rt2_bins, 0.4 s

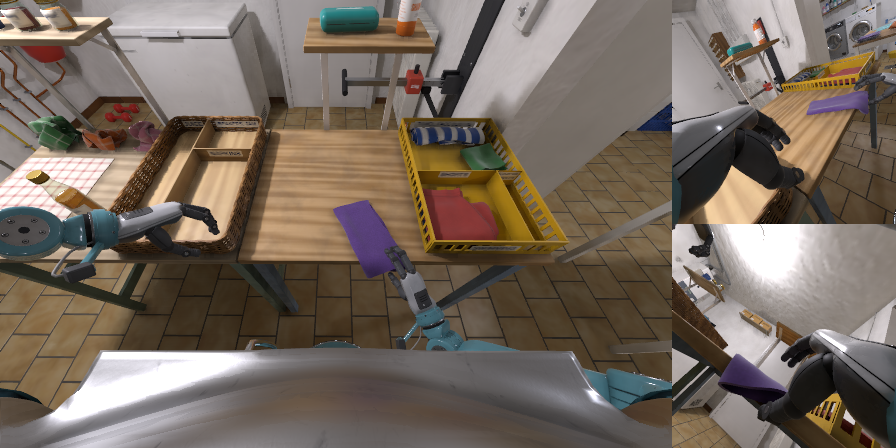R 361 -147 16, 83 35 -44, 41 17 90, 73, tips 15 3 124, 21 91 125, 4 91 125. L 355 282 162, -2 -40 -92, -84 51 -20, 41, tips 15 -19 125, 21 -75 125, 4 -75 125. Base. Head 0 57. Camera 127 0 582, 54 0 -84, 0 -100 0

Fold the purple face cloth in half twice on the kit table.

0 127 128 119 130 128 128 89 128 134 128 128 124 128 128 126 128 128 128 128 128 128 128 146 128 128 128 128 128 128 128 128 128 128 128 128 128 128
